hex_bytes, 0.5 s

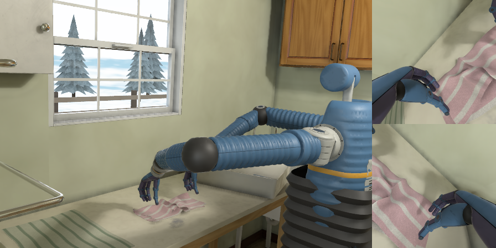R 69 627 1770, 4 100 -4, -63 5 77, 48, tips 15 10 144, 23 73 142, 6 72 142, -11 74 138. L -122 625 1594, 4 100 -3, 69 -5 -72, 47, tips 15 -10 144, 23 -73 142, 6 -72 142, -11 -74 137. Camera 703, 1 16 99, 100 -5 0

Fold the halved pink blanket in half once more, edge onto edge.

80080080080080080097F80080080080080080080080080080080080075D82380A7FF811662978800800800800800800800800800800800800
